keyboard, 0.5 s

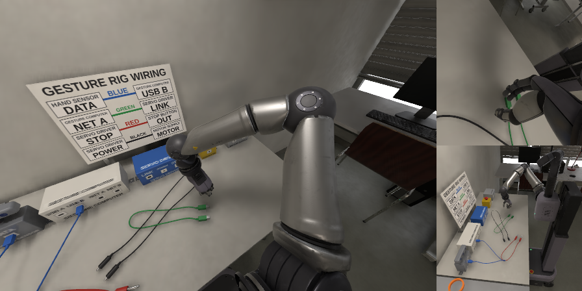R -56 462 282, -16 92 36, 66 37 -65, 25, tips 12 20 105, 20 58 105, 5 58 105, -8 34 55. Base. Camera 558, 0 69 73, 100 0 0

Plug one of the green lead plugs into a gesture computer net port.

> a17 f25 s54 k19 e26 l10 x1
